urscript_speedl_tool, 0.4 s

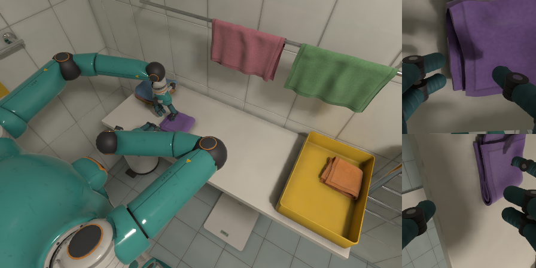R -210 712 524, 30 75 59, 48 -65 58, 66, tips 0 -42 146, 12 41 147, -12 41 147. L -167 749 683, 4 100 1, 80 -2 -60, 45, tips 0 32 145, 12 -31 146, -12 -30 147. Base. Camera 1667, -2 79 61, 100 2 0

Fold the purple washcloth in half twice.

speedl(in_tool([0.000, 0.000, 0.000, 0.00, 0.00, 0.00]), a=5) # right
rq_move(121) # right
set_thumb([0.000, 0.000, 0.000]) # right
set_index([0.000, 0.000, 0.000]) # right
set_middle([0.000, 0.000, 0.000]) # right
speedl(in_tool([-0.005, 0.008, 0.037, 0.05, -0.05, -0.19]), a=5) # left
rq_move(198) # left
set_thumb([0.000, -0.019, 0.000]) # left
set_index([0.000, 0.017, 0.000]) # left
set_middle([0.000, 0.019, 0.000]) # left
set_base([0.000, 0.000, 0.000])
